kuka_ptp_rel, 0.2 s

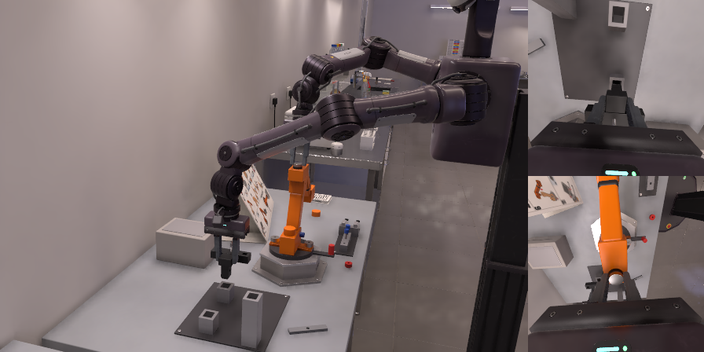R joints 106 4 -106 77 -64 24 74, 507 100 1142, -2 26 -97, -100 -9 0, 26. L joints 83 32 -123 41 -58 25 23, 605 386 931, 1 -5 -100, 100 9 0, 35. Torso joints 879. Base. Camera 98 1473 1525, 34 -90 -29, -93 -36 4

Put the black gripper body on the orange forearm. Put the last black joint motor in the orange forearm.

R: PTP_REL {A1 -0.26, A2 -0.14, A3 -0.15, A4 -0.26, A5 0.15, A6 -0.11, A7 -0.13}
R: GRIP(0.4)
L: PTP_REL {A1 -0.06, A2 -0.13, A3 -0.07, A4 -0.24, A5 0.01, A6 0.15, A7 -0.05}
L: GRIP(0.0)
